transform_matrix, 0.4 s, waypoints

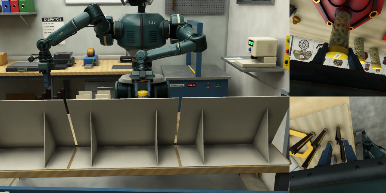R 357 -504 200, 1 0 -100, -100 1 -1, 32. L 466 -2 165, 58 0 -82, 0 100 0, 50. Base. Camera 2002 -12 597, -96 1 -28, 2 100 -1
right matrix: -0.008 -1.000 0.011 0.357 -1.000 0.008 -0.001 -0.504 0.001 -0.011 -1.000 0.200; gripper: 0.032
left matrix: -0.817 0.000 0.576 0.466 0.002 1.000 0.004 -0.002 -0.576 0.005 -0.817 0.165; gripper: 0.050
base: 0.000 0.000 0.000

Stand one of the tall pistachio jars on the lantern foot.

right matrix: -0.008 -1.000 0.011 0.357 -1.000 0.008 -0.001 -0.503 0.001 -0.011 -1.000 0.200
left matrix: -0.817 0.003 0.577 0.466 0.001 1.000 -0.004 0.000 -0.577 -0.002 -0.817 0.151; gripper: 0.040
